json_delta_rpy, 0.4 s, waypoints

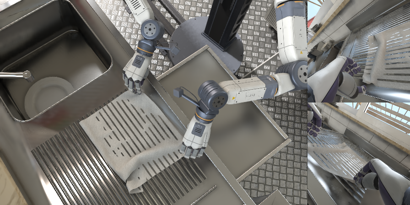R 657 89 919, 30 23 -93, 93 17 34, 0, tips 13 48 124, 22 51 126, 4 53 129, -12 47 122, -28 48 109. L 682 349 931, 5 3 -100, -93 -37 -6, 44, tips 15 -17 125, 21 -76 125, 4 -76 125, -13 -76 122, -27 -79 109. Camera 964 425 2056, -26 -22 -94, -69 73 2

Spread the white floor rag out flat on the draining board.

{"right": {"position": {"x": -0.4, "y": 0.1, "z": -0.7}, "thumb": {"thumb_x": 7.4, "thumb_y": 37.8, "thumb_z": -23.1}, "index": {"index_x": -3.6, "index_y": -25.9, "index_z": -13.3}, "middle": {"middle_x": 0.6, "middle_y": -18.4, "middle_z": -10.8}, "little": {"little_x": 0.1, "little_y": 0.0, "little_z": 0.0}}, "left": {"position": {"x": -1.0, "y": 6.6, "z": 5.5}, "rotation": {"roll": -0.8, "pitch": 1.0, "yaw": -8.2}, "thumb": {"thumb_x": -0.2, "thumb_y": -0.1, "thumb_z": 0.0}, "index": {"index_x": -0.2, "index_y": -0.5, "index_z": -0.7}, "middle": {"middle_x": 0.5, "middle_y": -0.5, "middle_z": -0.5}, "ring": {"ring_x": 0.0, "ring_y": -0.1, "ring_z": 0.0}, "little": {"little_x": 0.1, "little_y": -0.1, "little_z": 0.0}}}
